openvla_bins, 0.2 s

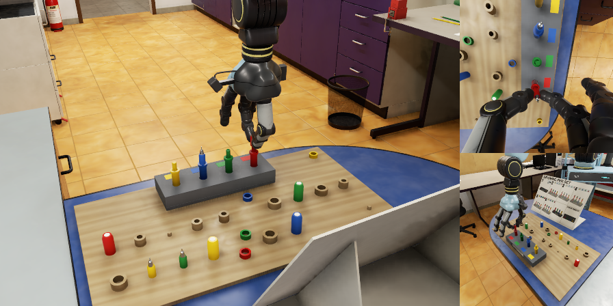R 52 -38 972, 0 84 55, -38 -50 77, 7, tips 0 -16 175, 30 94 176, 0 15 178, -30 95 176. Camera 566, -3 -87 -49

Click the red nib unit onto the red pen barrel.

128 130 130 128 128 128 0 128 128 128 128 128 128 128 128 128 128 128 128
